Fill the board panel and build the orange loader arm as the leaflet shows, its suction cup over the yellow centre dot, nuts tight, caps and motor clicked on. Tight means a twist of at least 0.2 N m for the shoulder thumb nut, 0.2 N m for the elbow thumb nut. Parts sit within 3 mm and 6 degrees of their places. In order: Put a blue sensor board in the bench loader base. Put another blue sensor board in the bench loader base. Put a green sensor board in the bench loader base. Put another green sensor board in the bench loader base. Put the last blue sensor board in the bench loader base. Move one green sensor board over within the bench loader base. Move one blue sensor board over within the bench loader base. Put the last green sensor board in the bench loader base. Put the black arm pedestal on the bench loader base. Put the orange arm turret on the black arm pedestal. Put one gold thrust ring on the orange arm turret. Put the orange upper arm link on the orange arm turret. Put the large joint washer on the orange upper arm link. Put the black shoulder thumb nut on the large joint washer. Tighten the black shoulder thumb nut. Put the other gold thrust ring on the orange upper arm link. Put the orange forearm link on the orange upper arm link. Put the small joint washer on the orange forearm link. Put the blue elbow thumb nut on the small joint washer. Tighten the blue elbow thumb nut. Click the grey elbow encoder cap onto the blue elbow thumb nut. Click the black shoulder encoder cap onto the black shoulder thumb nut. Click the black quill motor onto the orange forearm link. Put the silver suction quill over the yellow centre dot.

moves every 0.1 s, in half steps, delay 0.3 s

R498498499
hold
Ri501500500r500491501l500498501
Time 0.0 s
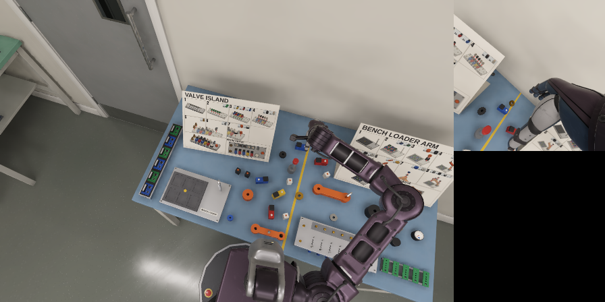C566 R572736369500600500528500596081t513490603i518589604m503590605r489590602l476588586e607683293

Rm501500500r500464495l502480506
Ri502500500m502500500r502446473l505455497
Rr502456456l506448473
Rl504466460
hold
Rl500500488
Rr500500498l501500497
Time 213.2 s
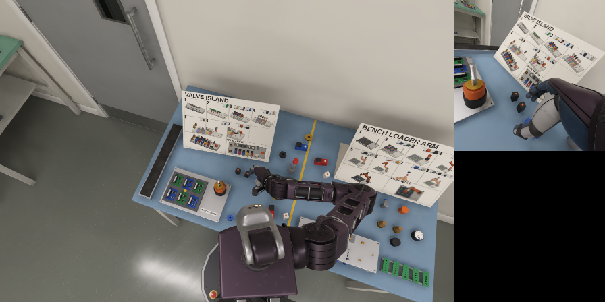C566 R527783342472596496483500599051t513508605i520570605m505573605r491534554l482533549e610733307

R606514497502506485500i500501500
R606514497502508485500
R605516495500508487500
R606518497500506487500
R606520497500506487500
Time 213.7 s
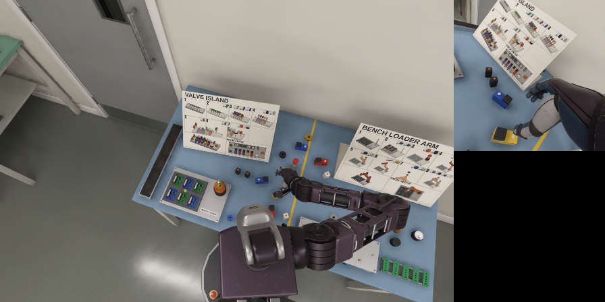C566 R556786342484599498490500599054t512506605i520572605m505572605r491534555l482533550e624719294

R604522498502508487500
R601528496500508487500
R591530497500506487500
R573532499501504489500
R550532499500504494500
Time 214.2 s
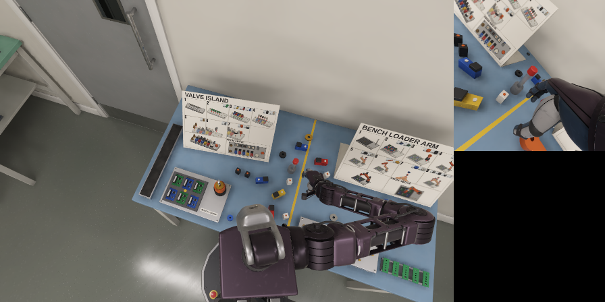C566 R584792341494600500496500600054t512506605i520573605m505572605r491534555l482533550e629708283

R529530500499502496500
R512520498
R502510499
hold
hold
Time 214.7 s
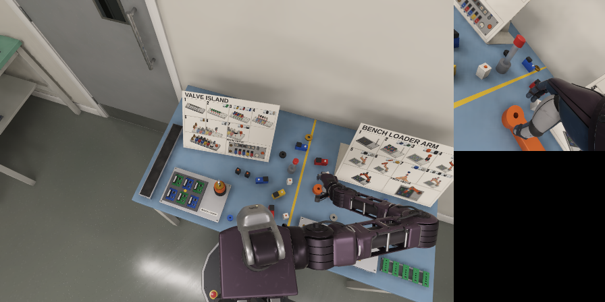C566 R596800341499600500498500600054t512506605i520573605m505572605r491534555l482533550e630708282

hold
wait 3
R498516501
R498536501
R496548499e488534516
R498548499e488532516
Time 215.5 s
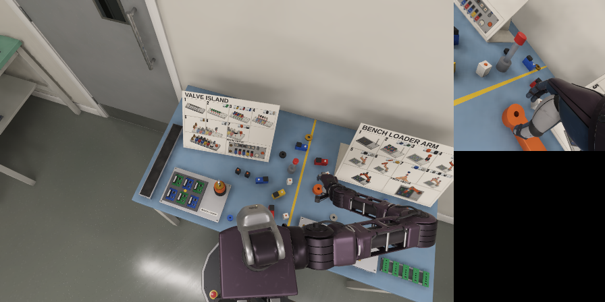C566 R596801341500600500498500600054t512506605i520573605m505572605r491534555l482533550e629709283

R498538501e490526514
R498528501
hold
R498504499
hold
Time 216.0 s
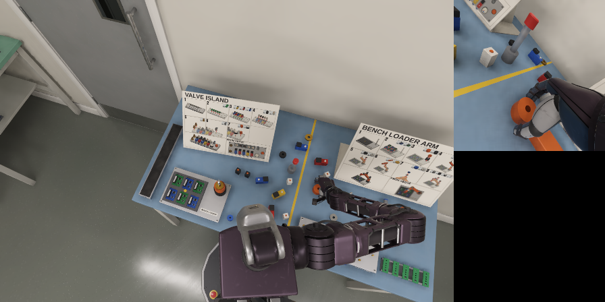C566 R596812341500600500498500600054t512506605i520573605m505572605r491534555l482533550e627716286

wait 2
Rt500505500i500495500m500495500
hold
Ri500495500m500495500
Rt500504500i500495500m500495500
Rt500504500i500495500m500495500
Rt500504500i500495500m500495500
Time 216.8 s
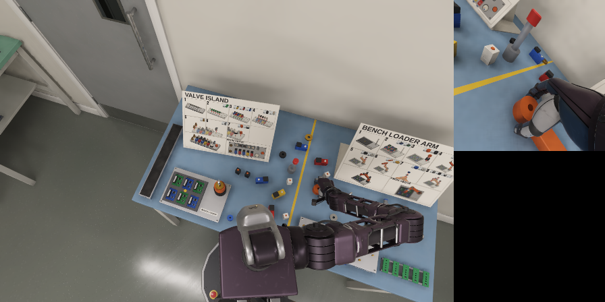C566 R596812341500600500498500600047t513509605i520569605m505569605r491534555l482533550e627717286

Rt500499500i500499500m500499500
Rt501514498i499494499m500494498r500500499l501500499
Rt502528493i499487497m500488496r500500497l501500498
Rt504538487i498482496m499483494
Rl501500498
Rt504536486i498480495m499480493r500500498l501500498
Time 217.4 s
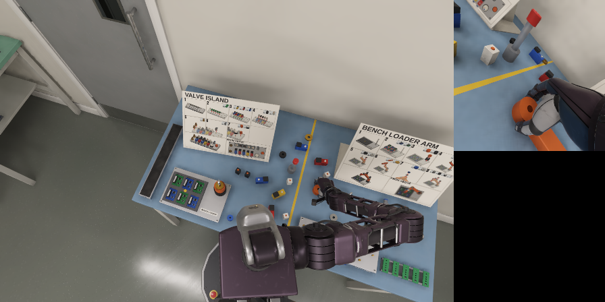C566 R596812341500600500498500600038t513513605i520564605m505564605r491534555l482533550e627717286

Rr500500498
Rr500500498l500500498
hold
Rt503536486m501481493r500500498l500500498
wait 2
R498476501t502533489i497482495m500482494r500501498l500501499
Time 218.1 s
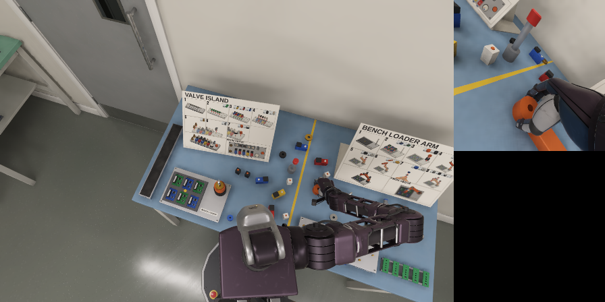C566 R596812341500600500498500600035t513515604i521563605m504563605r492534550l482533545e627717286

R498452501t501526493i497485497m500486496l500501499
R498436501t501528491i497484496m500485495l500501499
R498434501t502526493i497486497r500501499l500501499
R498444499t503530490i497484496m500484494
R498460499t504533488i497482495m500482493
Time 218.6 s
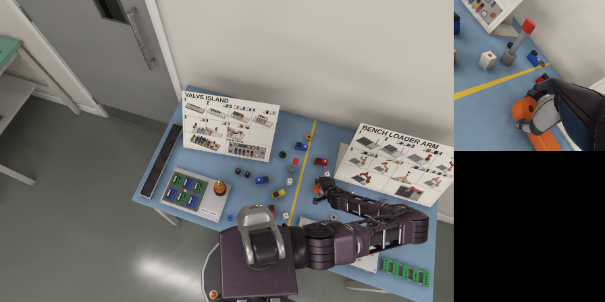C566 R596804341500600500499500600036t512515604i521563605m505564606r492534548l482534544e629711284

R498480501t504537486i498480494m500480492r500501499
Ri498480495
Rm499481493
Ri497481495
hold
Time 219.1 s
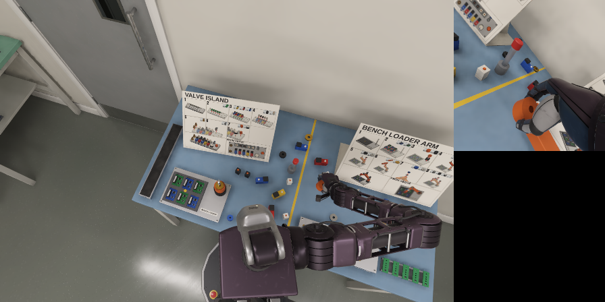C566 R596796341499600500498500600036t512515604i521562605m506563605r492536547l482535543e630706282

hold
R486494494501490498500
R474490489501482498500
R459488481499472498500
R451486477499466496500
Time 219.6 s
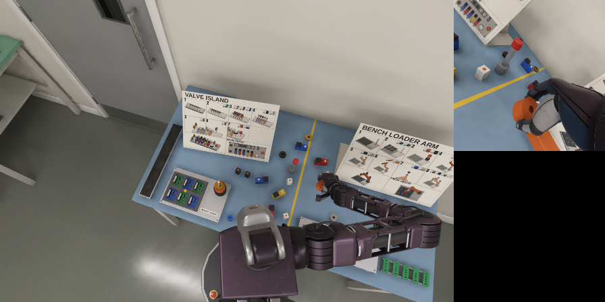C566 R596796341500600500498500600036t512515604i521562605m506563605r492536547l482535543e630706282

R444484475501462496500
R444482475501462498500
R442482474499460498500
R442484474499460498500
R442484476501460498500
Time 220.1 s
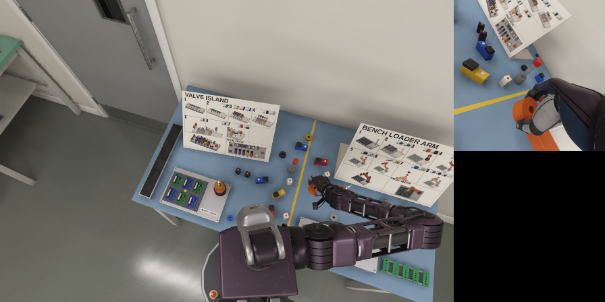C566 R583792335502600501467500594036t512515604i521563605m506563605r492536547l482535543e630705281

R445482477501460498500
R443482478501460498500
R443484478502462499500
R444484481502462499500
R445484483501460498500
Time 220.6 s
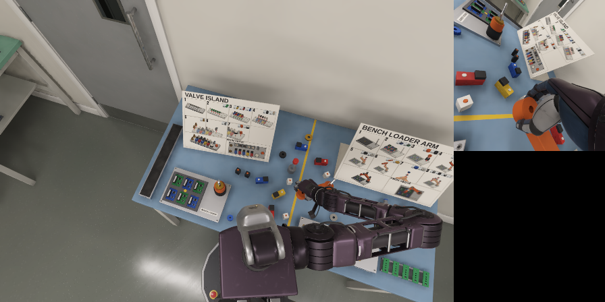C566 R571788329504600503439500579036t512515604i521562605m506563605r492536547l482535543e630705282

R443482486501460498500
R443484486501460498500
R442484488502462499500e488512537
R443484490502462499500
R443482492502460499500
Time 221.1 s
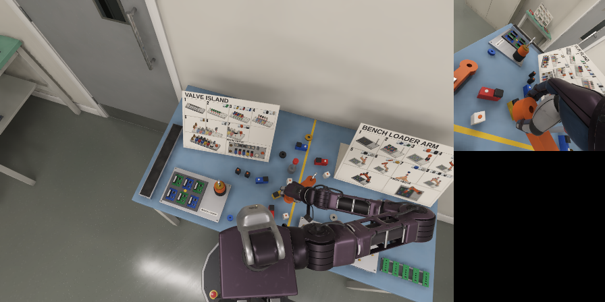C566 R555784324503600506414500550036t512515604i521562605m506563605r492536547l482535543e628709287

R443482492502460499500t505537486
R444482496502460499500
R443484499504460499500
R444484500504462499500
R444484502502462499500
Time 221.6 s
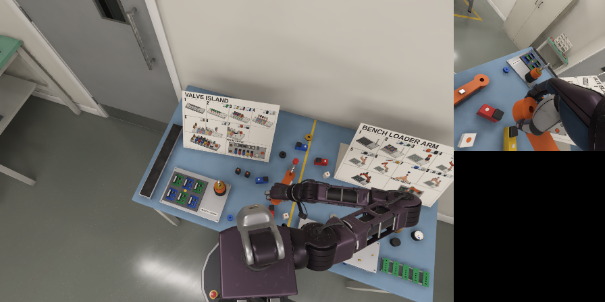C566 R541780322501600508402500517036t513515604i521563605m505563605r492536547l482535543e623713300

R444482507502462499500
R444482509502460499500
R445482511502460501500
R443484513502462501500
R445484517502462501500
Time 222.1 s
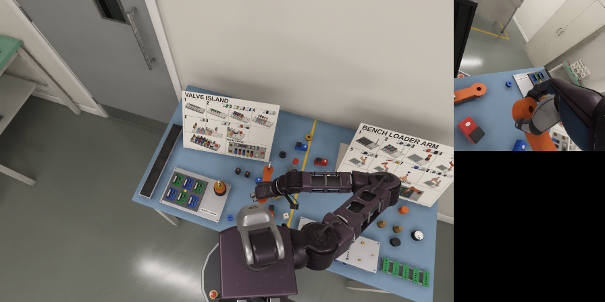C566 R527776324498599510402500482036t514514605i520563605m505563605r492536547l482535543e613714316

R445482519502462501500e440484556
R444482521504462501500e439484552
R444484523504462501500e437490546
R445484525503460503500t502537486e435496541
R445484525503462503500
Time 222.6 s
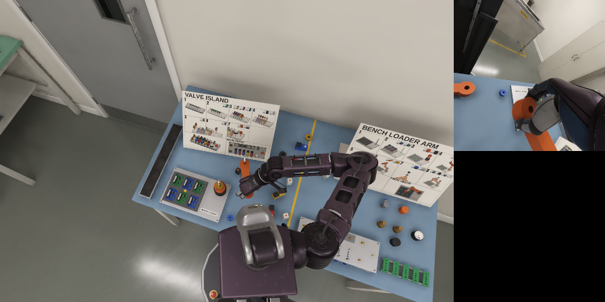C566 R513772328494599511413500450036t514514605i520563605m505563605r492536547l482535543e598711331

R444486523503462503500
R444488523502462501500
R444490523502460501500
R446490523502462501500
R451496519502466501500
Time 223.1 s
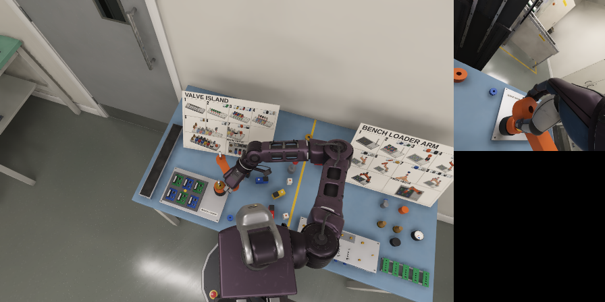C566 R499768335488599509436499423036t514514605i520563605m505563605r492536547l482535543e580711340

R458500515502474501500
R471506509502482501500
R483510505502488501500
R492508502
hold
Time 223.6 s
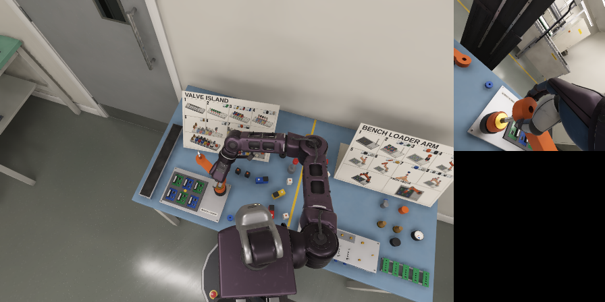C566 R488768340485599506459499409036t514514605i520562605m505563605r492536547l482535543e564713343

hold
hold
hold
Rt501537486m499481492
hold
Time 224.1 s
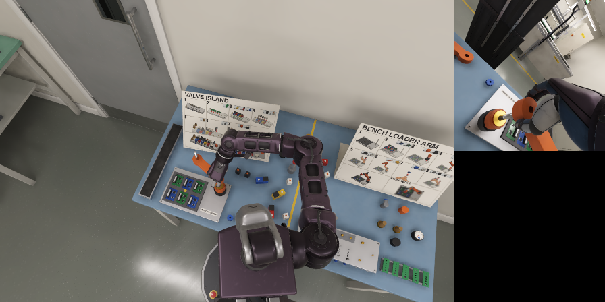C566 R487769340484599506461500408036t514514605i520562605m505563605r492536547l482535543e562714343

hold
hold
R499498498500498500500
R499498496
hold
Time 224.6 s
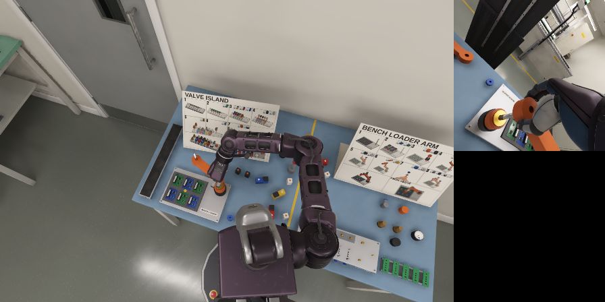C566 R487769340484599506461500408035t512515604i521562605m504563605r492536547l482535543e562714343

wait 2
R498502499
R498506499500502500500t505537486
R498510501498502501500
R500512500498502501500
R498510501e498500501
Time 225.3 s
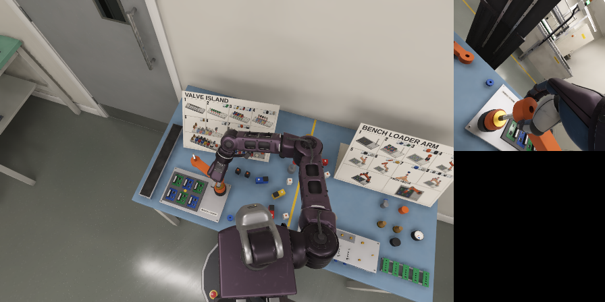C566 R487769340484599506462500408035t511515604i521562605m504563605r492536547l482535543e562714343

R498510499500502500500
R498510499
R499512498
R499512498500500500500
R499510498
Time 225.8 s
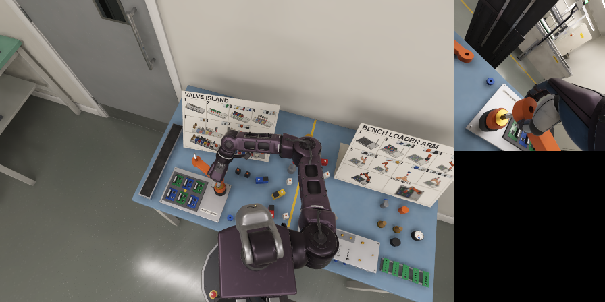C566 R487772340485599505460498408035t512515604i521562605m504563605r492536547l482535543e562715343

R498510499
R497508497
hold
hold
R499502498
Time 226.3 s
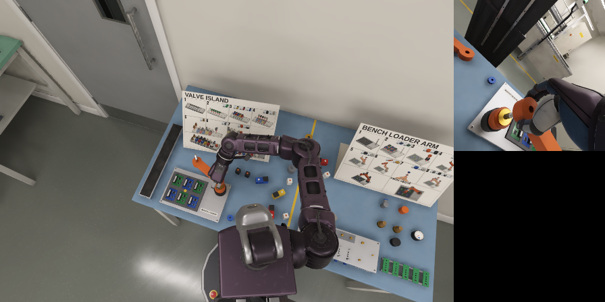C566 R487775341485599504460498408035t512515604i521562605m504563605r492536547l482535543e561717343

R499518498
R499538498
R499552498t506537486i497480495
R499554498
R499544498
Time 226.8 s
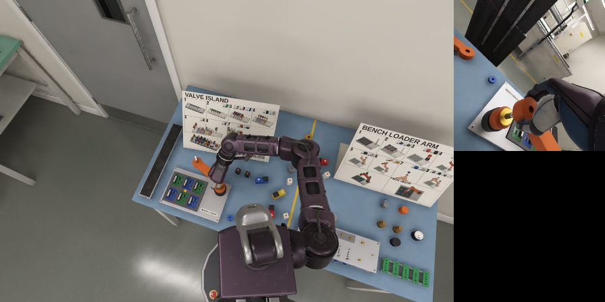C566 R487778341485599505460498408035t512515604i521562605m504563605r492536547l482535543e560720342

R499532496
R501516496
hold
R501500498
hold
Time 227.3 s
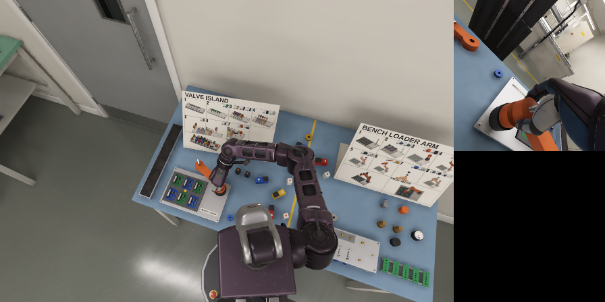C566 R486789341485599504460498408036t513514605i520562605m504563605r492536547l482535543e558726339

hold
R501498498500498500500
R501498498500496500500t503537486m501481492
R501498498500494500500e491492505
hold
hold
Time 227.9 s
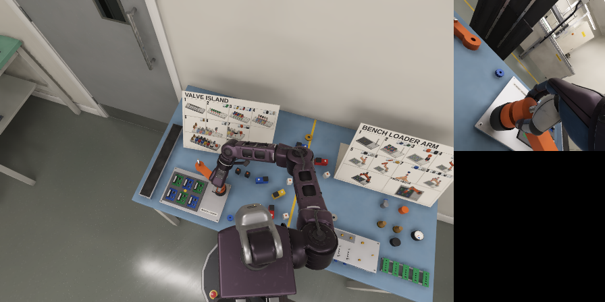C566 R486790341485599504461498408036t513514605i520562605m505563605r492536547l482535543e558726339

hold
hold
hold
hold
hold
hold
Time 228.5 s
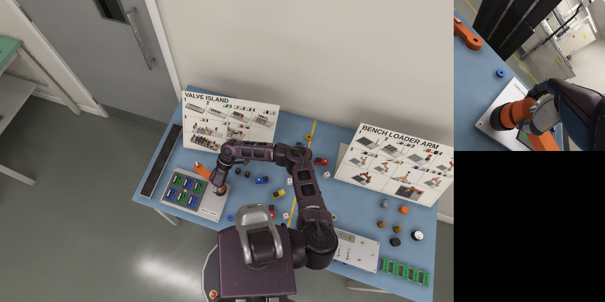C566 R486790341485599504463498407036t512514605i520562605m507563605r492536547l482535543e557725340

R501498498500502500500
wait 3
Rt506537486m498481493
hold
hold
R501500498t502520496i498490498m500490497
Rt499500500i501500500m501500500
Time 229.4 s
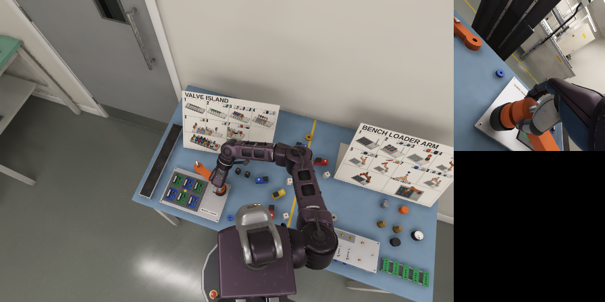C566 R486790341485599504462498407036t513514605i520562605m505563605r492536547l482535543e557725340

Rt499498500i500502500m501502500
Rt500496500i501504500m501504500
R499500498t501491499i500510500m501510499r500500501l500500501
Rt501491499i500510499m500511499r500497503l501498502
Rt500495500i499506500m499505500r500498505l500498504
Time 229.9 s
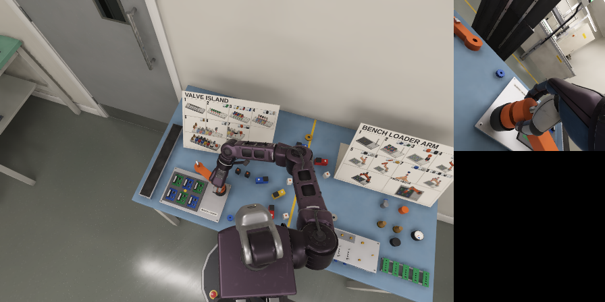C566 R487790341485599504462498407041t512511605i520564605m506565606r492536547l482535543e557725340

Rt500500501r500499503l500499503
R498488499t500502500r500500502l500500502
R499470498t500502500i500499500m500499500r500501503l500500501
R499450498l500500501
R499434498r500501503l500500501
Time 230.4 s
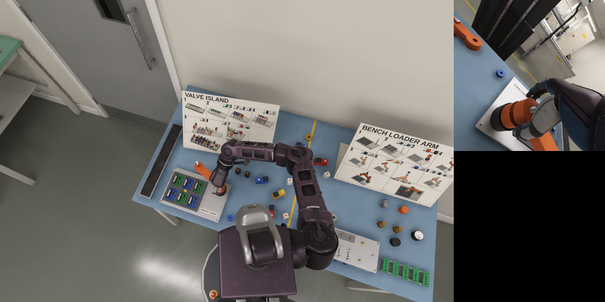C566 R487790340485599504462498407056t513504605i520573605m505573605r492534551l482533547e557725340

R498430499r500500502l501500501
R498436499l501500501
R498450499l500500501e507470508
R499466498r500499501l500500502e504474507
R499478498
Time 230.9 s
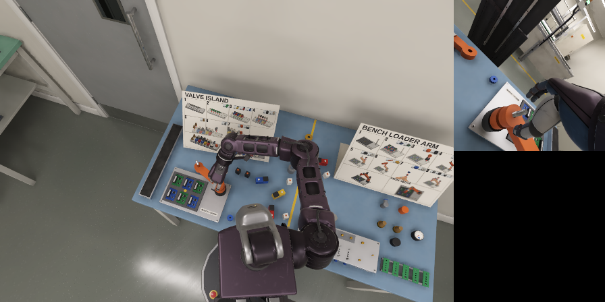C566 R487774341484599504462498407054t513506604i520572605m505573605r492534555l482533548e561717343

hold
hold
hold
Ri500501500m500499500
Rt500496501i498505501m499490497
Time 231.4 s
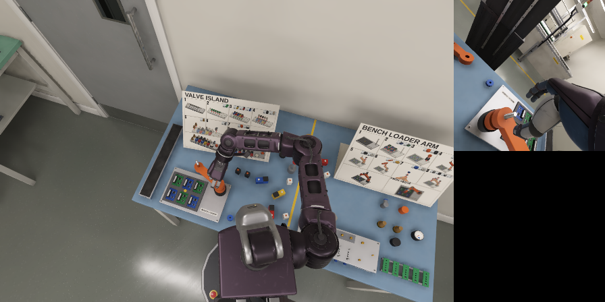C566 R487769341485599504462498407054t513506604i520572605m505573605r492534556l482533550e561713344

Rt500491500i496511500m499472483
Rt500486499i494514499m500467467
Rt500488498i494511498m500476465
Rm501490477
hold
Rm500499495
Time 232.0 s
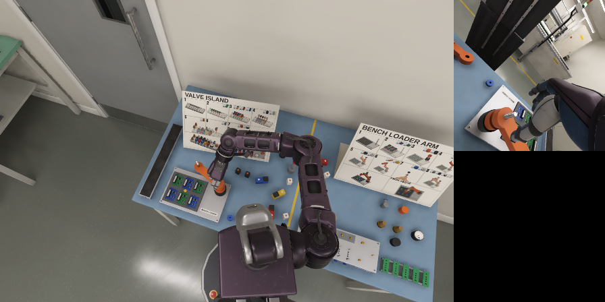C566 R487769341485599504462498407058t512493604i514587605m505539575r492534556l482533550e561713344

Rt500499500i500501500m500500496
hold
hold
hold
R511502495499508498500t500508501i500492501
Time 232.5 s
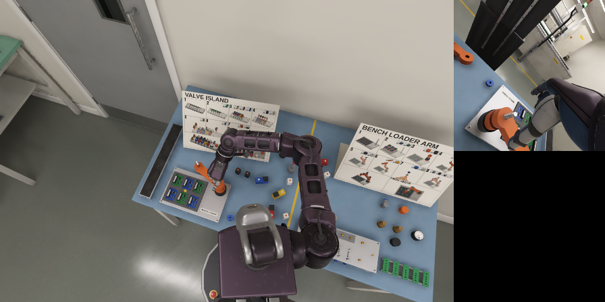C566 R487769341485599504462498407061t512489603i512588604m505536563r492534556l482533550e561713344

R524506491499518496500t500512497i500489497
R540510486498526492500t500511495i500485489
R549512483495532491500t500511489i500488487
R555512483495536491500t500511489i500492490
R557514483493538492500t500508497i500496500m500500499r500500499l500500499
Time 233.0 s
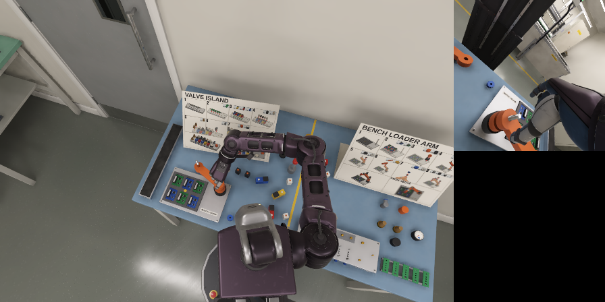C566 R490770340487599505455498411046t512499603i512578603m505536563r492534556l482533550e565713343

R557514483494538494500t500501497i500498499m500501500l501500500
R555514483494536494500t500504499i501495498m500500499l500500499e566492476
R555514483493536492500t501513496i502487494m500500498r500500498l500500498
R556512485491538492500t500501498i500501500m500500501r499500500l500500501
R556514485492538494500i499505501m500500501l500500501
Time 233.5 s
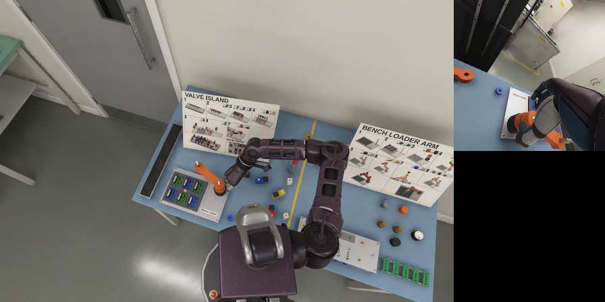C566 R507774335496600502426498432029t513510593i513566592m505537562r492534555l482533550e585713337

R558516484492536494500r500500501
R557516483490536495500
R558516484491538497500
R558516484491538497500
R558518484491536497500e550492451
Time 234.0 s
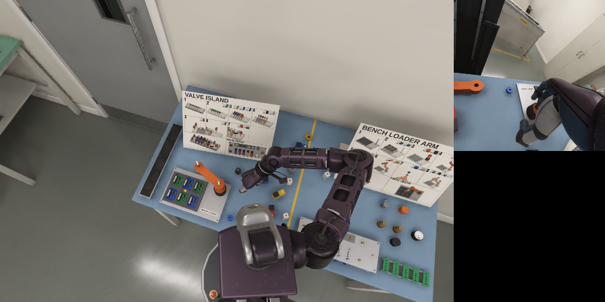C566 R521777332501600496410499457027t513512591i513567591m505537562r492533555l482533550e598712330

R557520483491536497500
R558522484489536499500
R558524484489538499500
R559528486489538499500
R556532485491536499500
